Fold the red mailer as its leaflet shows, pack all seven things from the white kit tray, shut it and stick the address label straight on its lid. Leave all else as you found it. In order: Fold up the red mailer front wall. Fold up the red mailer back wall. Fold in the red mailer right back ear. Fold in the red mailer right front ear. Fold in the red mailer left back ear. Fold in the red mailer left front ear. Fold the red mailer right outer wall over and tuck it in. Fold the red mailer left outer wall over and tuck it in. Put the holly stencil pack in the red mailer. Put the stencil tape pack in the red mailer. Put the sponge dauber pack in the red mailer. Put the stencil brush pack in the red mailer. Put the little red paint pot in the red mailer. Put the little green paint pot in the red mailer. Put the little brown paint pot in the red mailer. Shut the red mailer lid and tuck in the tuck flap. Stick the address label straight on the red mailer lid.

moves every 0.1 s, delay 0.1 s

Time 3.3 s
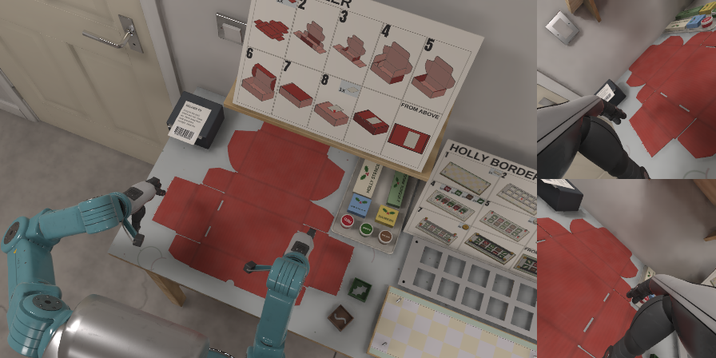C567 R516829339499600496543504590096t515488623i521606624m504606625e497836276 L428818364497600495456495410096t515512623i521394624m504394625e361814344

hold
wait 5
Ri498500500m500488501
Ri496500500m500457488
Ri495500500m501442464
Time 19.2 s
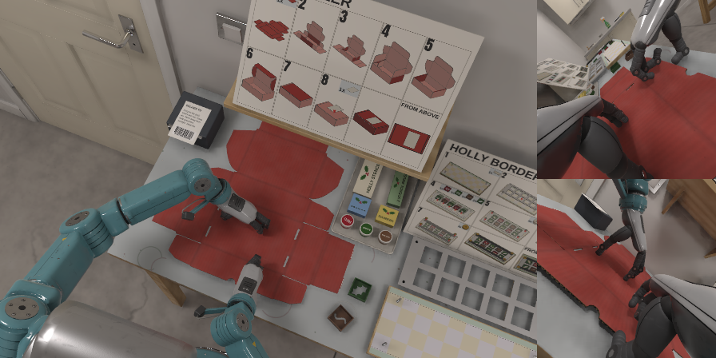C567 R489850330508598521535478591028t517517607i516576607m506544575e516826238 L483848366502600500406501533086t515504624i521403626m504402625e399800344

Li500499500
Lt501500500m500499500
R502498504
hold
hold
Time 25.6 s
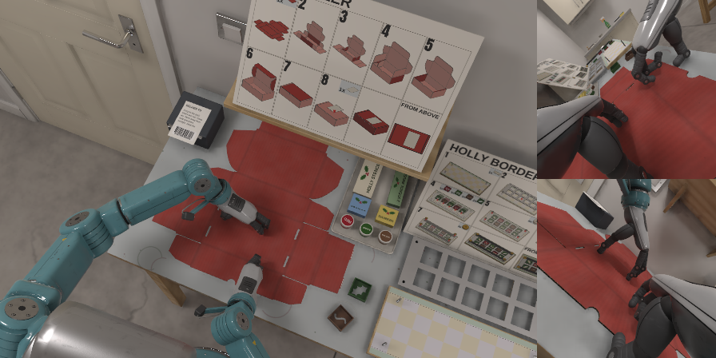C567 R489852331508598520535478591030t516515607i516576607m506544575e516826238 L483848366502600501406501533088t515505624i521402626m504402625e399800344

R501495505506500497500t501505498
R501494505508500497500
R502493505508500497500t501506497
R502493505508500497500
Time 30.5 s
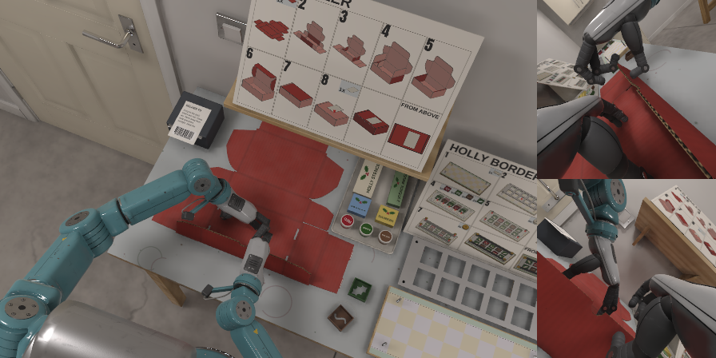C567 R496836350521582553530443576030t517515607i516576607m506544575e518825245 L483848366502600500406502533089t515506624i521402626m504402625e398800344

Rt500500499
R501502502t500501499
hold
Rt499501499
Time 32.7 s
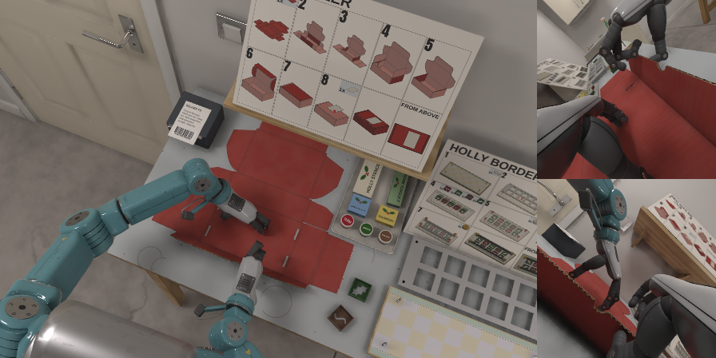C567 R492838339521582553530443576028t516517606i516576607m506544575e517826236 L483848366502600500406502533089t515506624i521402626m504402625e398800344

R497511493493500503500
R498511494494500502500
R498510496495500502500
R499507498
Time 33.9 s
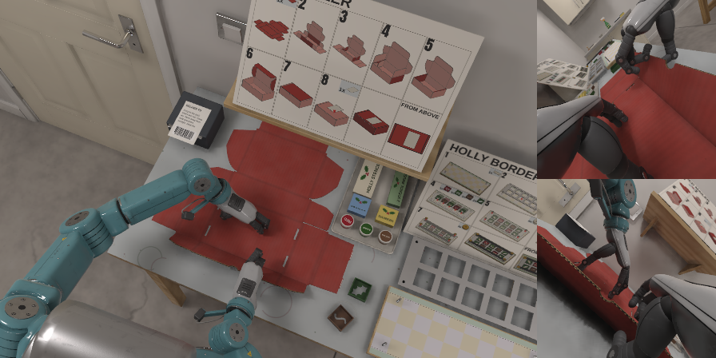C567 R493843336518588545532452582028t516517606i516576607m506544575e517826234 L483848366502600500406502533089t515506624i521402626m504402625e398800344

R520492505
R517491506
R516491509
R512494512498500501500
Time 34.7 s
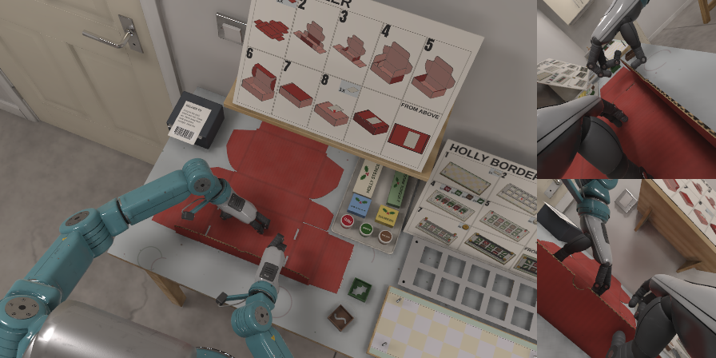C567 R504838343517589542533455583028t517516607i516576607m506544575e525823240 L483848366502600500406502533089t515506624i521402626m504402625e398800344

R507504517494500503500t499502499
R506505516493500503500e504494519
R505507514494500502500
R505508513494500502500
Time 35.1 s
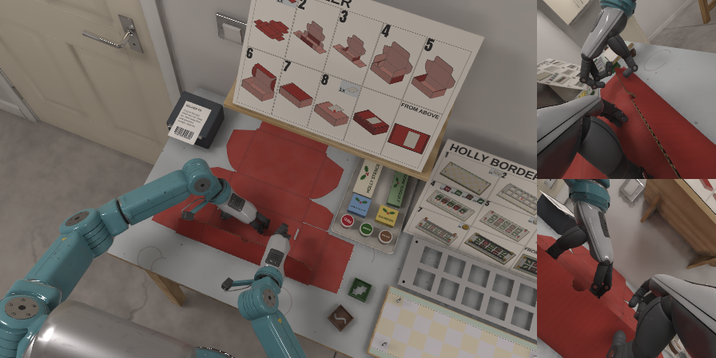C567 R507840349513593534535464586028t516517607i516576607m506544575e526822248 L483848366502600500406502533089t515506624i521402626m504402625e398800344

R505509512495500502500t499501499
R504509510496500502500
R504510508496500502500
R504509507
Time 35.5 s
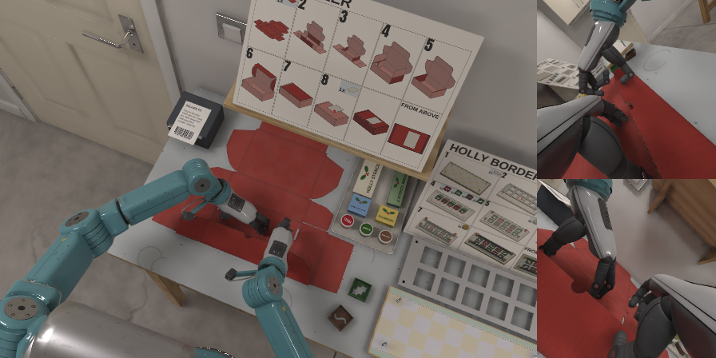C567 R508842352511596527536471589027t515518606i516576607m506544575e526820253 L483848366502600501406502533089t514506624i521402626m504402625e399800344

R503508506499500500500t501501499
R503507505
hold
hold
R502500499503500498500
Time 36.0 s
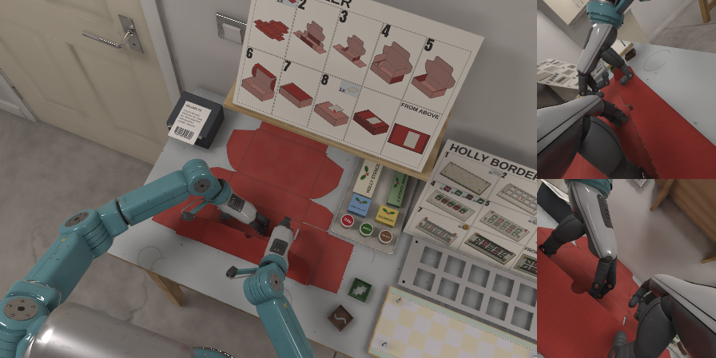C567 R508843352510596525536473589028t515517606i516576607m506544575e526820254 L483848366502600501406502533089t514506624i521402626m504402625e399800344

R500493493506500497500t502501499
R496490487507500497500
R493490481507500497500
R491494478506500498500
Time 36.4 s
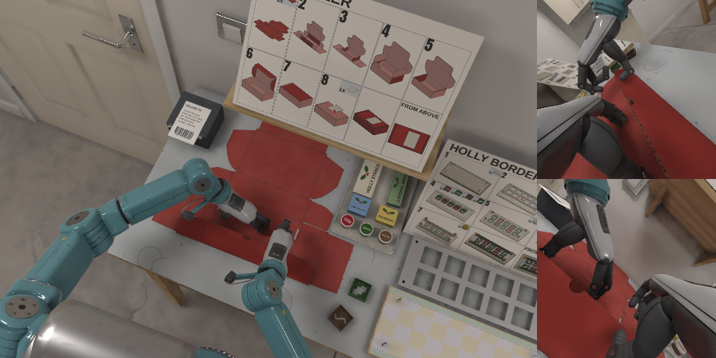C567 R507840350512594531535467588026t517519606i516576607m506544575e526821250 L483848367502600500406502533089t515506624i521402626m505402625e398800344

R491499478505500498500t500499500e501504478
R491503479
R492506481t499499500
R493508484
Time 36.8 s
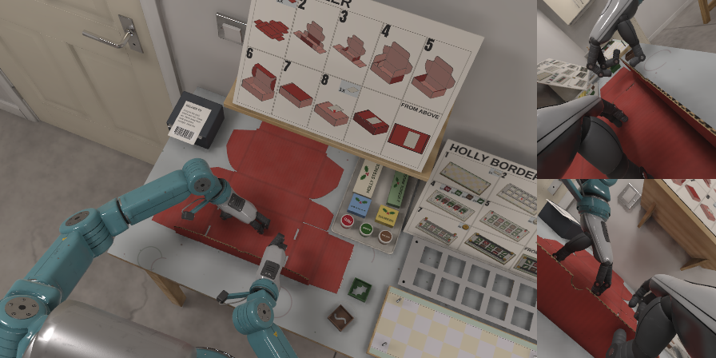C567 R504838341515591538534459585026t517518606i516576607m506544575e526823241 L483848367502600500406502533089t515506624i521402626m504402625e398800344

R495508487t499499500
R497505492
hold
R500501500
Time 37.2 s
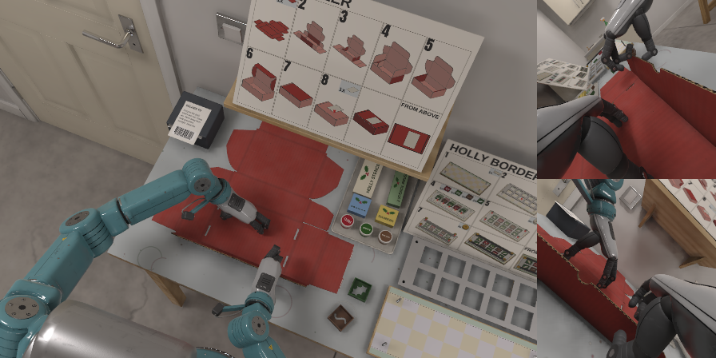C567 R502841335515591538534459585027t516518606i516576607m506544575e525823236 L483848366502600500406502533089t515506624i521402626m504402625e398800344

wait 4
R500501501
hold
hold
R501500501
hold
hold
R502497508501500500500
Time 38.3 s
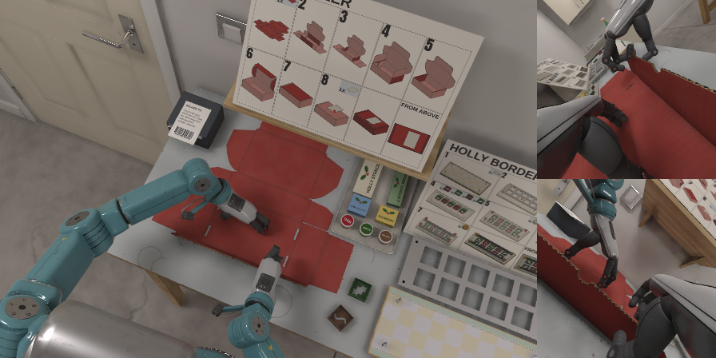C567 R502841335515591538534460585027t516518606i516576607m506544575e525823236 L483848367502600500406502533089t515506624i521402626m504402625e398800344

R504493515502500499500
R506493519
R507494520
R508497520498500501500
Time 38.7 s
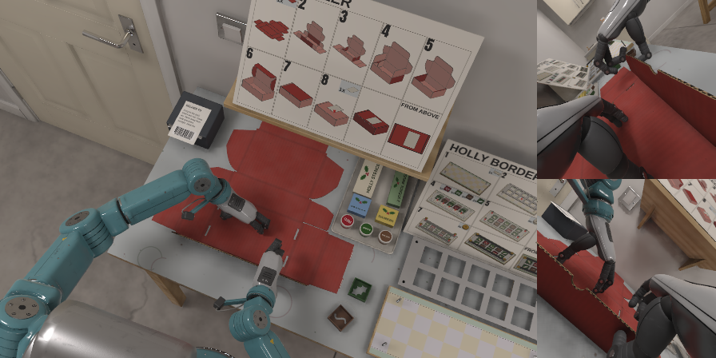C567 R503839340516591539533458584027t516517606i516576607m506544575e525823240 L483848366502600500406502533089t515506624i521402626m504402625e398800344

R508500519497500502500e504495519
R507503517496500502500
R507506516496500502500
R506507514496500502500
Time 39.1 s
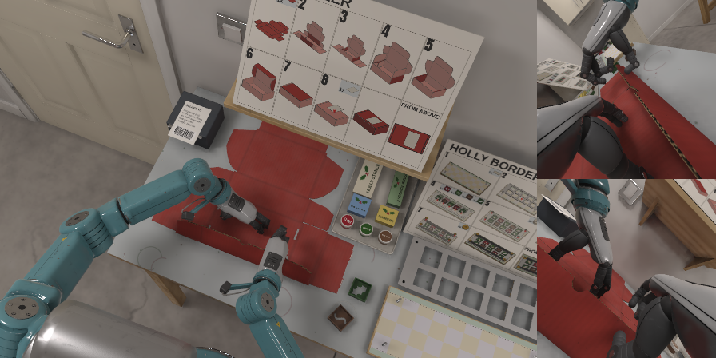C567 R506839347514592536534462586028t516517607i516576607m506544575e526822247 L483848366502600500406502533089t515506624i521402626m504402625e398800344

R505507512496500502500
R503505507497500501500
hold
R501501501t500501500
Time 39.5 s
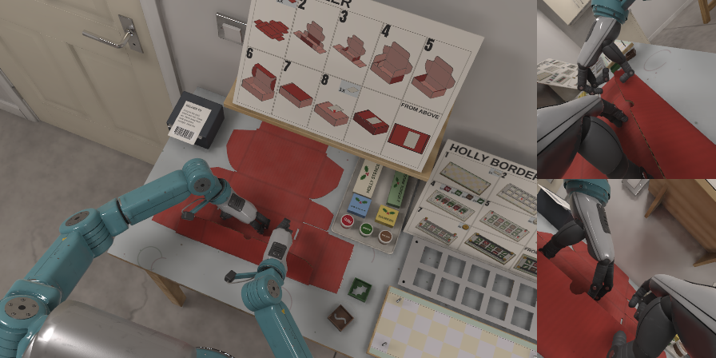C567 R507841352512595530535467588028t516517607i516576607m506544575e526821252 L483848366502600500406502533089t515506624i521402626m504402625e398800344

hold
hold
hold
hold
hold
hold
hold
hold
hold
Rt500501499
hold
hold
hold
hold
hold
hold
hold
hold
Rt500499500
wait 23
Rt499499500
hold
hold
hold
hold
hold
hold
hold
hold
hold
hold
Rt500500501
hold
hold
Rt501500500
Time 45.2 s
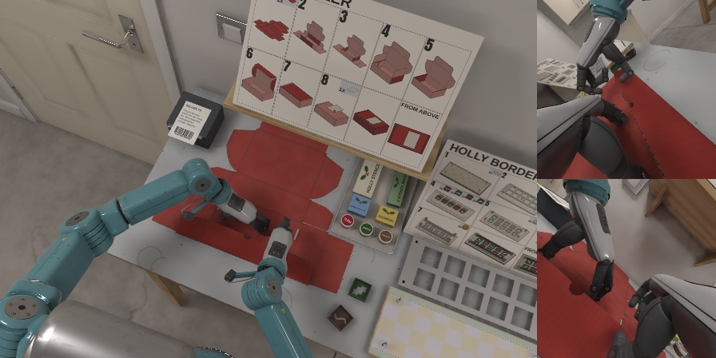C567 R508841352512595530535468588027t516517607i516576607m506544575e526821252 L483848366502600500406502533089t515506624i521402626m504402625e399800344

Rt500500499
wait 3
Rt500499500
R499499498501500499500
R497495493504500498500
R495492487508500497500
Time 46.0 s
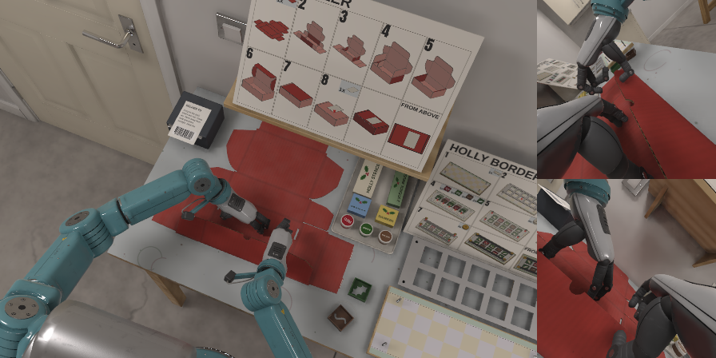C567 R507840351513594531535466587027t516517606i516576607m506544575e526821252 L483848366502600500406502533089t515506624i521402626m504402625e398800344

R493491482511500496500
R492492480513500495500
R491495479513500495500t499500500e499504470
R490498479512500495500
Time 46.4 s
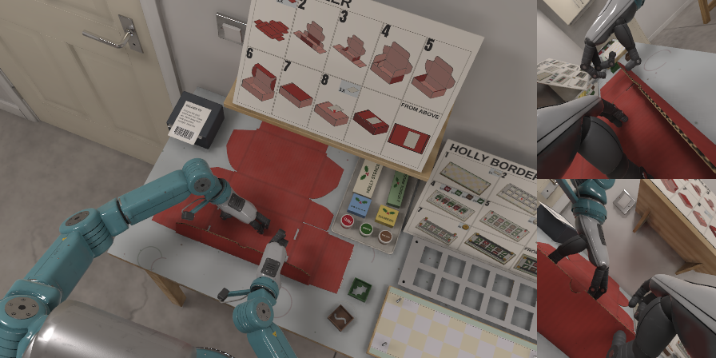C567 R505836344518587546532451581028t516517607i516576607m506544575e525823242 L483848366502600500406502533089t515506624i521402626m504402625e399800344

R491502479511500495500
R492504481509500496500
R493506484506500498500t501500500
R494505489504500499500
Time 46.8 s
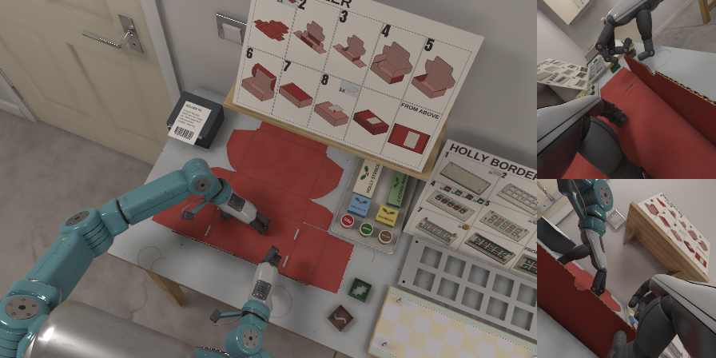C567 R501837336523578558529438573028t516517606i516576607m506544575e524824230 L483848366502600500406502533089t515506624i521402626m504402625e398800344

R498504495
R500502499
hold
hold
R505498511495500502500
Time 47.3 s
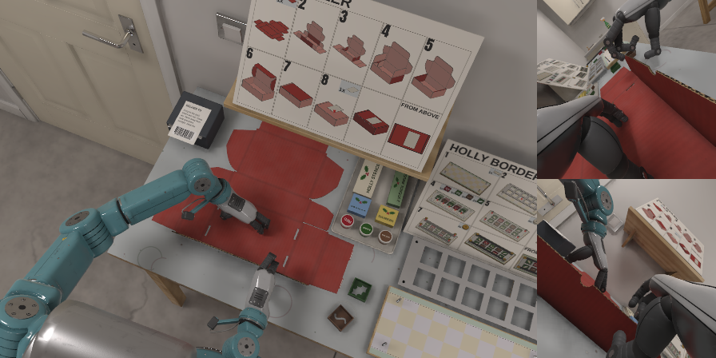C567 R500838334524577560529436571028t516517607i516576607m506544575e523824226 L483848366502600500406502533089t515506624i521402626m504402625e398800344

R510496521491500503500
R510497525489500504500e507498532
R509499523489500505500
R509501521489500505500
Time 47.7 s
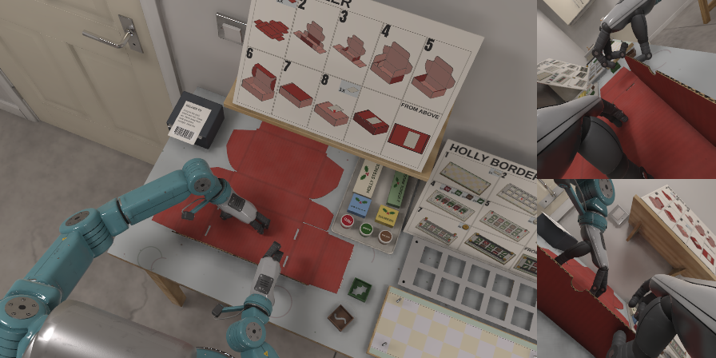C567 R503837340521583552531444577028t516517607i516576607m506544575e524824235 L483848367502600500406502533089t515506624i521402626m504402625e398800344

R508504520489500505500
R507506518490499504500t499501500
R506506517491499504500
R506507515493500503500
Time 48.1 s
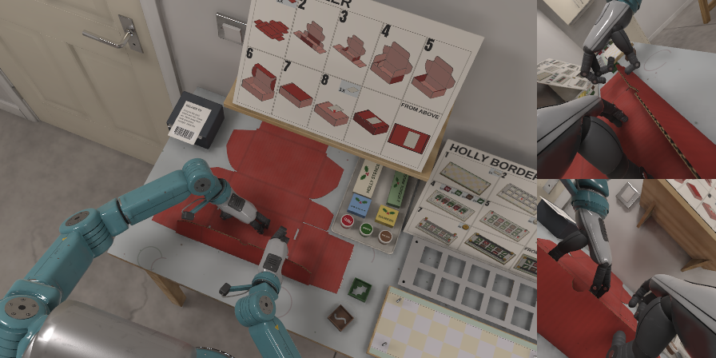C567 R506839347515591538534459585028t516517607i516576607m506544575e526822246 L483848366502600500406502533089t515506624i521402626m504402625e398800344

R505508513495500502500
R503506508497500501500
hold
Rt500501499
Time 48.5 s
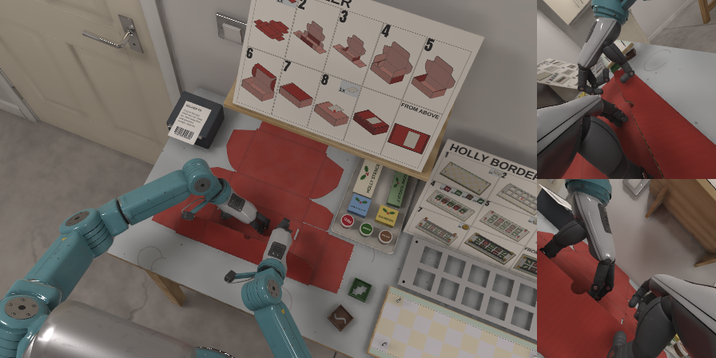C567 R507841352512595530535468588028t515517607i516576607m506544575e526821252 L483848366502600500406502533089t515506624i521402626m504402625e398800344

hold
Rt501501499
hold
hold
R501501501
hold
hold
hold
hold
hold
hold
Rt500499500
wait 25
Rt499500500
hold
hold
hold
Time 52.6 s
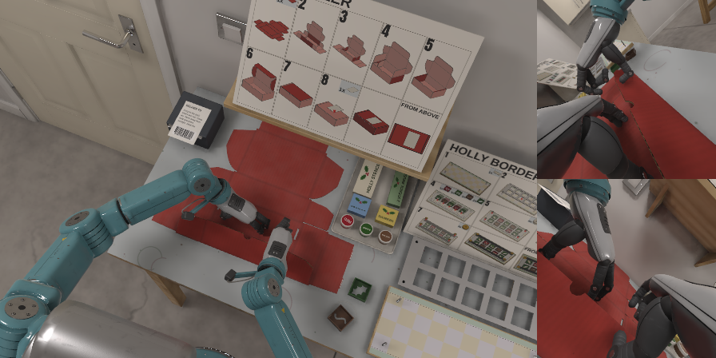C567 R507841352512595530535468588027t516517607i516576607m506544575e526821252 L483848366502600500406502533089t515506624i521402626m504402625e399800344

hold
hold
hold
hold
hold
hold
Rt500500501
hold
hold
hold
hold
hold
hold
Rt500499500
hold
hold
hold
hold
Rt500500499
hold
hold
hold
hold
hold
hold
hold
hold
hold
hold
Rt500499500
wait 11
Rt501500500
hold
hold
Rt500501500
Rt499500500
hold
hold
hold
hold
Rt501500500
hold
hold
hold
hold
hold
hold
hold
Rt499500500
hold
hold
hold
hold
